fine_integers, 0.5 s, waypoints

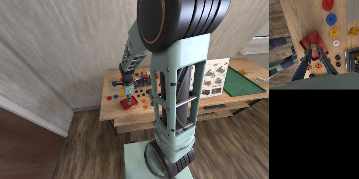R 394 113 51, 0 1 -100, 99 12 0, 22. Base. Head -8 48. Camera -2 124 604, 66 -9 -74, -14 -99 0
39395,11280,5124,-20798,-23467,-94,2185,0,0,0,-1385,8364

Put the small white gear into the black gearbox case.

45495,11382,7747,-20794,-23453,-70,2188,3,-3,0,-1357,8341
